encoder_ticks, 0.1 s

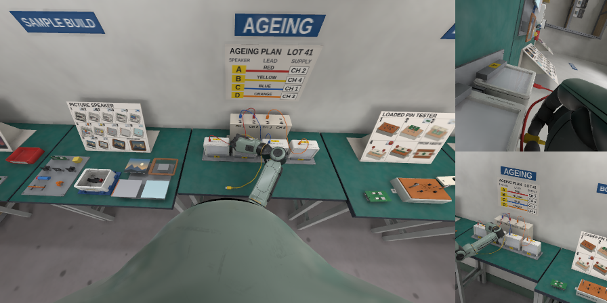R joints 31 13 94 75 -85 -141, 663 -74 912, 91 19 -37, -16 98 13, 0, tips 20 42 128, 25 68 132, 8 54 76, -14 51 67. Torso joints 605. Base. Camera 102 -1 1575, 58 -1 -81, -2 -100 0
2399,2201,3118,2901,1081,439,0,20,42,128,25,68,132,8,54,76,-14,51,67,605,0,0,2048

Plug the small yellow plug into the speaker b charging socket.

2396,2196,3127,2892,1093,443,0,23,50,126,26,59,128,8,54,76,-14,50,68,605,0,0,2048
